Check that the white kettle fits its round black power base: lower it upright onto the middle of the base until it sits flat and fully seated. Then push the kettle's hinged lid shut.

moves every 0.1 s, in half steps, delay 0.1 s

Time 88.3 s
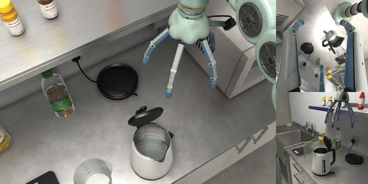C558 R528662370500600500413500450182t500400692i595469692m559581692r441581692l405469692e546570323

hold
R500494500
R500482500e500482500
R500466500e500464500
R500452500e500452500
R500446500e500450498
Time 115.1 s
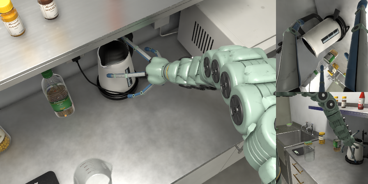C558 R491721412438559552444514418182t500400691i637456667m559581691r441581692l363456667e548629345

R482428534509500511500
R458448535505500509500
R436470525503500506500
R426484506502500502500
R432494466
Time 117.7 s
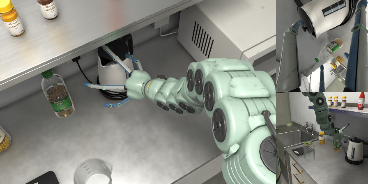C558 R474712395434550557443516420182t500401692i637456667m559581691r441581692l363456667e538625333

R570478442e611478505
R564478446e606482510
R559482455e595490505
R543482467e573492504
R530488476e547492507
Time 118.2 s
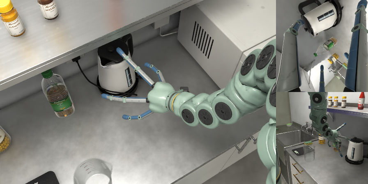C558 R491707380435550557442516420182t500400692i637456667m559581691r441581692l363456667e564619331

R519494488e525496507
R507498493e509498507
Re502500504
hold
R500500500
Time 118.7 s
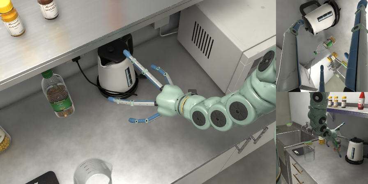C558 R495705377434550556443515419182t500400692i637456667m559581691r441581692l363456667e570618332

hold
hold
hold
hold
hold
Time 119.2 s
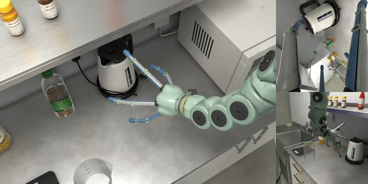C558 R495705377434550556443515419182t500400692i637456667m559581691r441581692l363456667e570618332

hold
hold
hold
hold
hold
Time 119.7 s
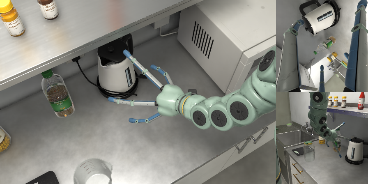C558 R495705377434550556443515419182t500400692i637456667m559581691r441581692l363456667e570618332

done
